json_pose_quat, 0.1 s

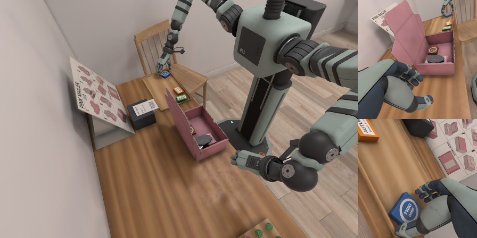R 409 -384 838, 0 0 -100, 95 31 0, 68, tips 12 -1 105, 18 79 105, 4 79 105, -11 80 102. L 432 390 972, -33 -27 -91, -63 78 0, 31, tips 13 -18 104, 18 -60 105, 3 -61 105, -10 -62 102. Base. Camera 724 565 1528, -24 -60 -76, -90 43 -6
{"right": {"position": [0.409, -0.384, 0.838], "rotation": [0.001, -0.586, -0.810, 0.001], "gripper": 0.068, "thumb": [0.012, -0.001, 0.105], "index": [0.018, 0.079, 0.105], "middle": [0.004, 0.079, 0.105], "ring": [-0.011, 0.080, 0.102]}, "left": {"position": [0.432, 0.390, 0.972], "rotation": [0.204, 0.326, -0.920, 0.073], "gripper": 0.031, "thumb": [0.013, -0.018, 0.104], "index": [0.018, -0.060, 0.105], "middle": [0.003, -0.061, 0.105], "ring": [-0.010, -0.062, 0.102]}, "base": [0.000, 0.000, 0.000]}

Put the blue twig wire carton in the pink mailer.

{"right": {"position": [0.410, -0.382, 0.824], "rotation": [0.000, -0.586, -0.810, 0.000], "index": [0.018, 0.080, 0.105]}, "left": {"position": [0.431, 0.390, 0.972], "thumb": [0.013, -0.017, 0.104], "index": [0.018, -0.061, 0.105]}}
